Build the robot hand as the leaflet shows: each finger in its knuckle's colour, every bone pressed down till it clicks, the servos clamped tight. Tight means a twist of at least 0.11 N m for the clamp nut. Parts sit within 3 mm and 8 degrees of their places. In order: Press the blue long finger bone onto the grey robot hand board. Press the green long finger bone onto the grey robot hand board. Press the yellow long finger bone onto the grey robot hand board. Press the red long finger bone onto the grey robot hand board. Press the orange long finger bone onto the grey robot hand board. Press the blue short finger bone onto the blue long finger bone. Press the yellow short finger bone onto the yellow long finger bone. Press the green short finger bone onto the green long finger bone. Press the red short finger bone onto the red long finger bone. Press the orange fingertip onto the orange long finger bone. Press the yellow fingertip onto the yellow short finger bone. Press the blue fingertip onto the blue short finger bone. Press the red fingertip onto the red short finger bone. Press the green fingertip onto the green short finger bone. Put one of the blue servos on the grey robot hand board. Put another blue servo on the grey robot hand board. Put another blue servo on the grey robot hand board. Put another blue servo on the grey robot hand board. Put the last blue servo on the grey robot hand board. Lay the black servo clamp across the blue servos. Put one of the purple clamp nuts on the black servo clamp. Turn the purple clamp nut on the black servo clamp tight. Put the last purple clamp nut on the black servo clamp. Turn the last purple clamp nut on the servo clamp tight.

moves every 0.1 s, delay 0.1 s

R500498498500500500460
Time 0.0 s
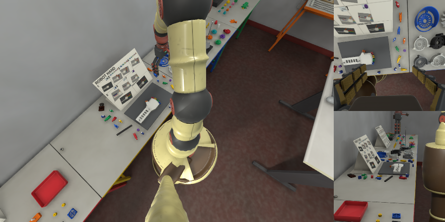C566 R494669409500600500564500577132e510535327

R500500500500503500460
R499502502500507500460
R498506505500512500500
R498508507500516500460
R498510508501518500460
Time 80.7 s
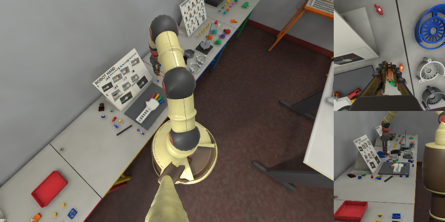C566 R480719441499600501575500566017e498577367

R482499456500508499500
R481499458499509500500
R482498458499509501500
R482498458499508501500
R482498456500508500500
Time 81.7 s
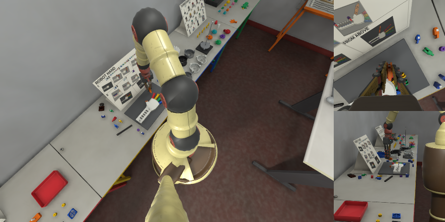C566 R462719399501600501591499541017e487562347

R480516467499505501500
R488518479
R495515491
R500508499
R501502500
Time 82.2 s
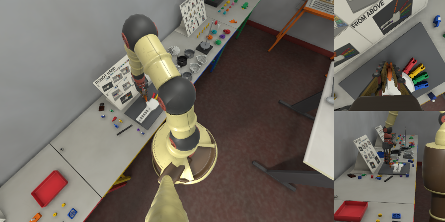C566 R455727387500600500594500535017e480565345

hold
hold
hold
R500498500500501500500
hold
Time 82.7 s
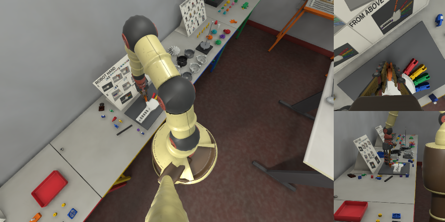C566 R455728387500600500594500535017e480566345

hold
R501499499
hold
hold
R501499499
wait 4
R500500499
hold
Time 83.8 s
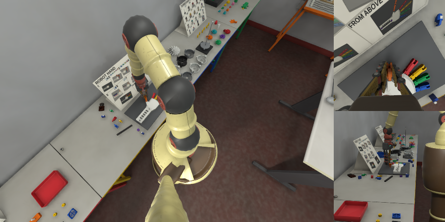C566 R455728387500600500594500534017e480566346

R500498499
R501499499
hold
hold
hold
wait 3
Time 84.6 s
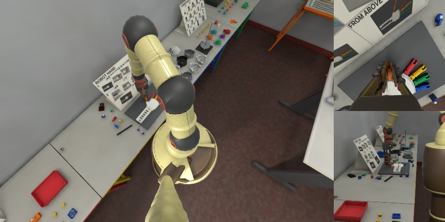C566 R455728387500600500594500534017e480566346

R501498499
hold
R500498498
hold
R499498499
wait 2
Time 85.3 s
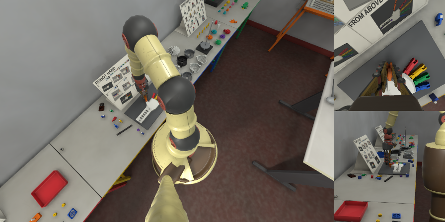C566 R455728386500600500594500534017e480566345

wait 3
R500498499
hold
hold
R499498499
R499499499
R500500499
R501501499
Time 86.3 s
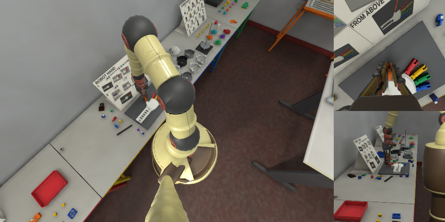C566 R454728387500600500594500534017e480566345

R501501499
R501501499
R500501499
R500501499
R500501499
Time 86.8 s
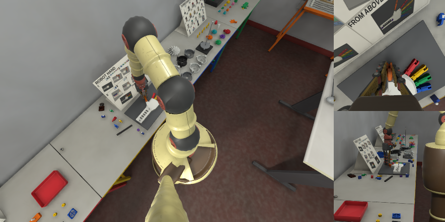C566 R454729387500600500594500534017e479567346

R500501499
hold
R500500499
R500501499
R500502499
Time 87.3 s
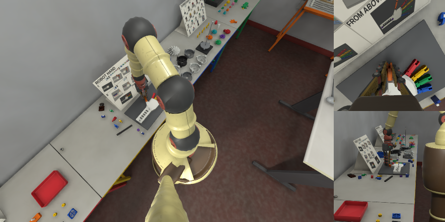C566 R454730387500600500594500534017e479567346

R500501499
R500501498
R500501498
R500501498
hold
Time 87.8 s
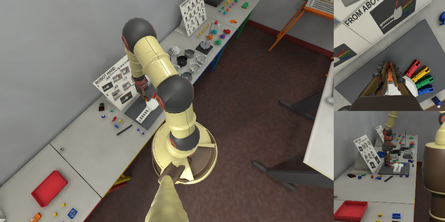C566 R454731387500600500594500534017e479568347

hold
R500498499
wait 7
R500498499500500500514
R500498499500500500512
hold
hold
hold
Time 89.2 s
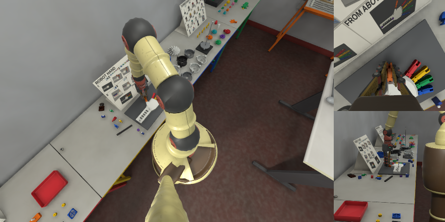C566 R454731387500600500594500534018e479568347

hold
hold
R501499499
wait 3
R501489498
R500479496
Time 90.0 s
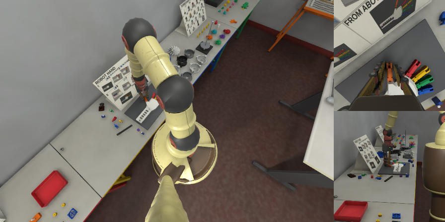C566 R454731387500600500594500534029e479568347

R493471489501497500500
R485472478500494500500
R477478469500491500500
R473485464500489500500
R472492461500489500500
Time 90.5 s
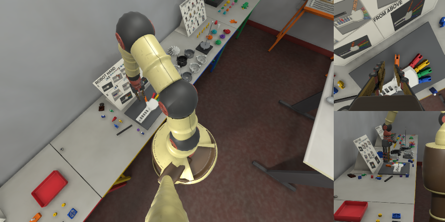C566 R447720378500600501590500543029e478559338

R472495462500489500500
R473498462499490500500
R473499462499490500500
R473499462499490501500
R473500462499490501500
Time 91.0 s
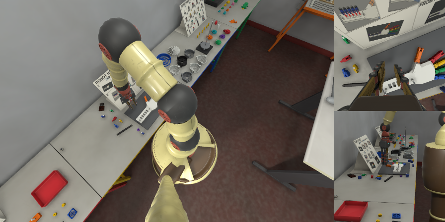C566 R433718359501600501581499559029e470557326

R472501463499491501500
R472502463499491500500
R471501463499491500500
R471501462499491501500
R471502463499492501500
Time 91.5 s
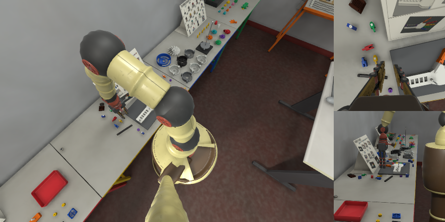C566 R419719340501600501570499571029e462557316

R472505463499494501500
R472508465499495501500
R475511468499496501500
R484513479
R494513491
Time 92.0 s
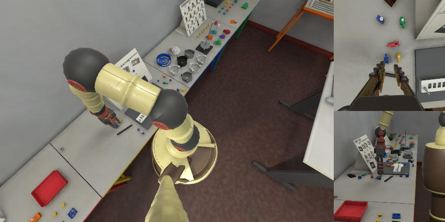C566 R405724323501600501563499578029e452561306

R500508499
R502502501500500501500
hold
hold
hold
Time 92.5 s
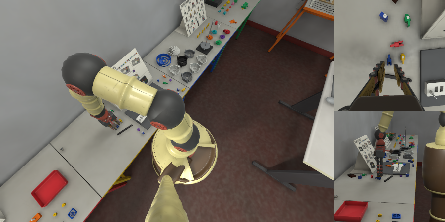C566 R404727322500600501563499578029e449564306

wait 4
R501498501
hold
R501498501
hold
hold
R502499500
R502502500
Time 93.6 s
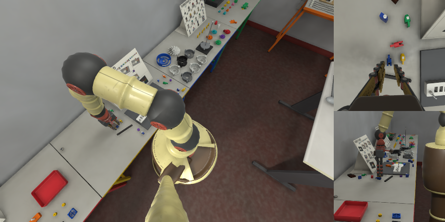C566 R404727323500600501563499578029e450564306

R501504500
R501505501
R501505501500501500500
R501505500
R501504500
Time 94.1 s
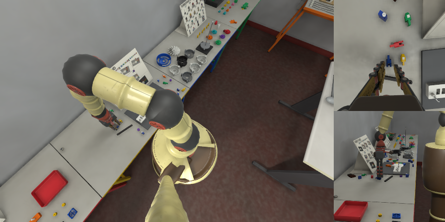C566 R404730323500600501564499577029e448566306

R501504500
R502504500
R502504500
R501504500
R501505500
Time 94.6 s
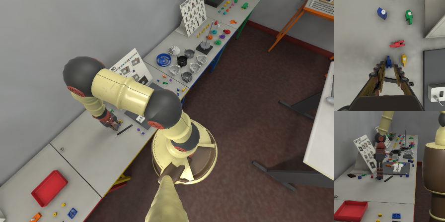C566 R404733323500600501564499577029e447568307

R501503500
R501501500
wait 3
R501498500500500500472
hold
hold
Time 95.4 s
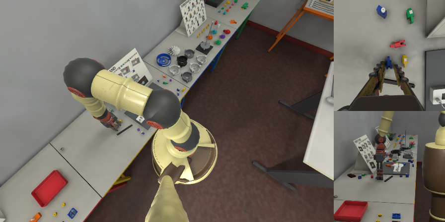C566 R404734323500600501564499577029e446570307

hold
hold
hold
hold
hold
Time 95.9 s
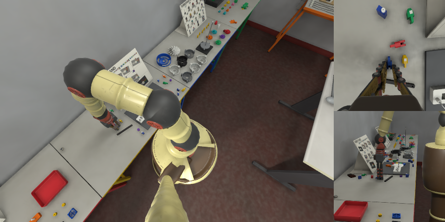C566 R404734323500600501564499577017e446570307

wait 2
R501488500
R502477501500499501500
R507466506500497501500
R517465511500494500500
R526471518499491499500
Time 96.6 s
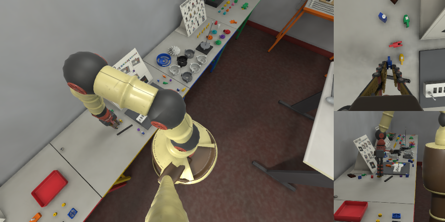C566 R406725324499600501561500579016e450564307

R532480524499489499500
R536487528500488499500
R537488530500487500500
R538488529500487500500
R539489529501486499500
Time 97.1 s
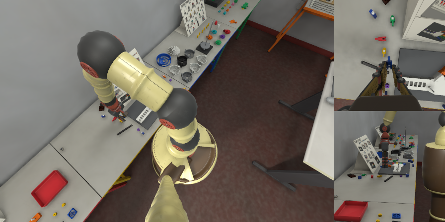C566 R422717336499600499544501590016e463555312

R541492527501485499500
R541496526501483499500
R541499526501483499500
R540500527501483499500
R540500527501483499500
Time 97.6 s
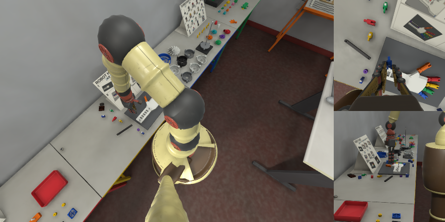C566 R441715350499600500518501598016e474551319

R541500526501482500500
R541500525501482500500
R541500525501483499500
R540499526500483499500
R539499526500483499500
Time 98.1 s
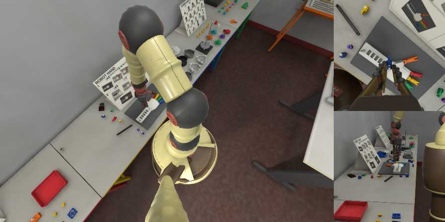C566 R460715362499600500488500599016e485550327

R539499526501482499500
R541500526501482499500
R542501525501483499500
R542504524501484499500
R541508522501486499500
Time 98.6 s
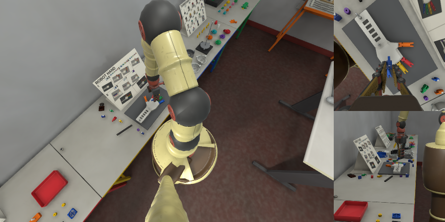C566 R480715375498600499459500591016e497551334

R540513519501487499500
R537518516501489499500
R533521512502491499500
R522520507501494499500
R510516502
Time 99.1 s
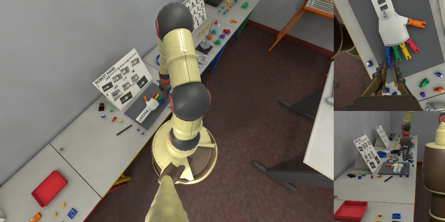C566 R498724383499600500442499582016e506557344

R501509499
R499503499501500500500
hold
hold
hold
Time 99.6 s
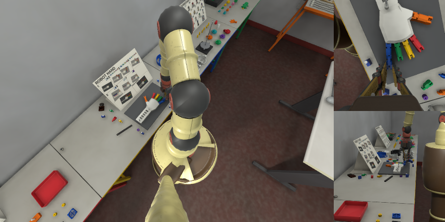C566 R500727384499600500441499581016e507561347

hold
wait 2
R500498498
R499498497
hold
R499499498
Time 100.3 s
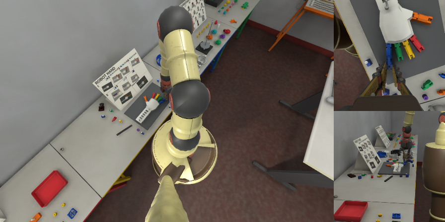C566 R499727383499600500441499581016e507561347

hold
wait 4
R500499500
R501500501
hold
hold
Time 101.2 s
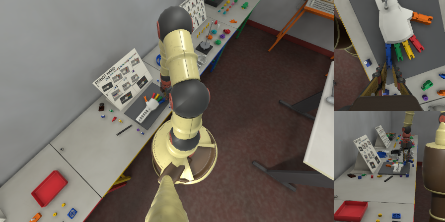C566 R499728384499600500441499581016e507561347

R501499499
hold
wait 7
R500499498
R500500498
R500501498
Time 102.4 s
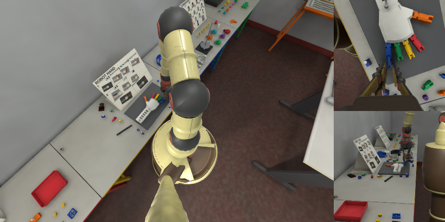C566 R499728384499600500441499581016e507561348

R500501499
R500501499
hold
R499500498
R500500499
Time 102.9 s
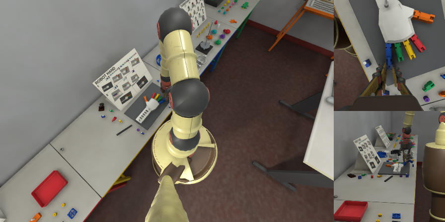C566 R499730384499600500441499581016e507562348

R500501499
R500501499
R500501499
R500501499
R500501499
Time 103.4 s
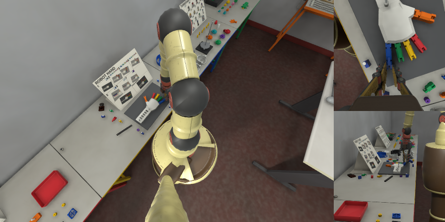C566 R499731384499600500441499581016e507563349

R500502499
R500502499
R500502499
R500498499
hold
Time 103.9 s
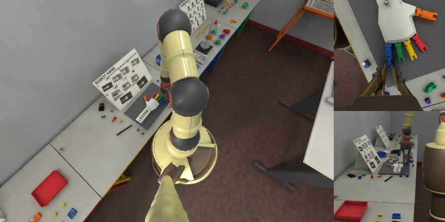C566 R499732384499600500441500581016e506564350

hold
hold
hold
hold
R499498499500500500514
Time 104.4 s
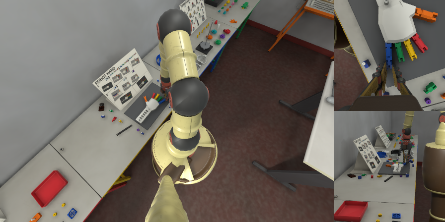C566 R499732383499600500441500581016e506564350

R499498499500500500509
hold
hold
hold
hold
